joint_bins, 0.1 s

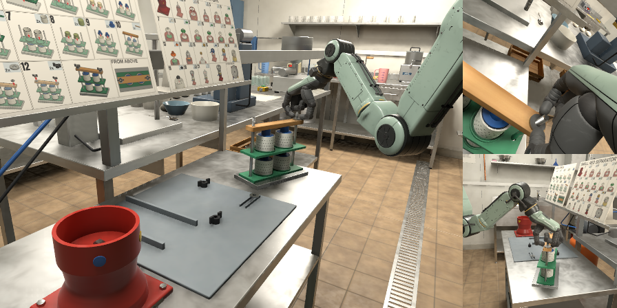R joints 60 19 110 11 -93 -14, 415 -464 196, 0 0 -100, 74 -67 0, 14, tips 22 32 128, 23 77 131, 8 52 82, -14 49 73. Torso joints 680. Base. Camera 424 715 442, 17 -93 -31, -98 -19 4

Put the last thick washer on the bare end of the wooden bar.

128 129 128 128 127 128 40 128 132 128 129 124 128 128 128 129 128 128 128 128 128 128 128
